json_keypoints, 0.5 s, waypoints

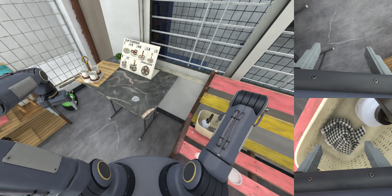R 402 -591 159, 0 0 -100, 99 17 0, 80. L 372 456 437, 0 0 -100, -42 91 0, 84. Base. Head 0 48. Camera 51 -1 898, 67 0 -75, 0 -100 0
{"right": {"points": [402.3, -591.3, 279.3, 352.7, -599.8, 159.5, 450.9, -583.0, 159.1]}, "left": {"points": [372.6, 455.8, 557.3, 350.3, 503.0, 437.4, 394.1, 408.8, 437.2]}, "base": [0.0, 0.0, 0.000], "head": [-0.002, 0.839]}

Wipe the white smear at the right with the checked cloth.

{"right": {"points": [407.0, -619.2, 187.9, 363.1, -626.8, 67.8, 451.4, -611.6, 68.0]}, "left": {"points": [372.4, 455.8, 557.4, 350.2, 503.0, 437.4, 393.9, 408.7, 437.3]}, "base": [-0.1, -0.2, 0.000], "head": [0.001, 0.839]}
